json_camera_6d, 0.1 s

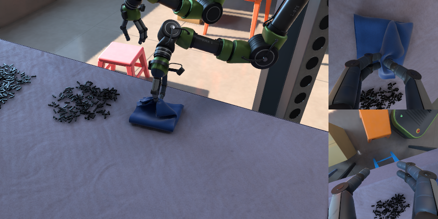R -129 -310 1487, 10 83 55, 81 24 -53, 60, tips 0 -39 146, 12 38 146, -12 38 147. L -26 -41 1224, -11 91 40, -29 36 -89, 3, tips 0 9 143, 12 -12 146, -12 -11 145. Camera 1536, 3 -78 -62
{"right": {"position": [-0.129, -0.310, 1.487], "rotation": [0.571, -0.500, 0.651, 0.814, 0.244, -0.527], "gripper": 0.060, "thumb": [0.000, -0.039, 0.146], "index": [0.012, 0.038, 0.146], "middle": [-0.012, 0.038, 0.147]}, "left": {"position": [-0.026, -0.041, 1.224], "rotation": [0.953, 0.208, -0.222, -0.286, 0.357, -0.889], "gripper": 0.003, "thumb": [0.000, 0.009, 0.143], "index": [0.012, -0.012, 0.146], "middle": [-0.012, -0.011, 0.145]}}

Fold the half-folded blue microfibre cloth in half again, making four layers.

{"right": {"position": [-0.129, -0.311, 1.487], "rotation": [0.571, -0.501, 0.650, 0.814, 0.243, -0.528], "gripper": 0.060, "thumb": [0.000, -0.040, 0.146], "index": [0.012, 0.038, 0.146], "middle": [-0.012, 0.038, 0.147]}, "left": {"position": [-0.019, -0.038, 1.258], "rotation": [0.952, 0.211, -0.220, -0.275, 0.285, -0.918], "gripper": 0.000, "thumb": [0.000, -0.003, 0.137], "index": [0.012, 0.000, 0.141], "middle": [-0.012, 0.000, 0.140]}}
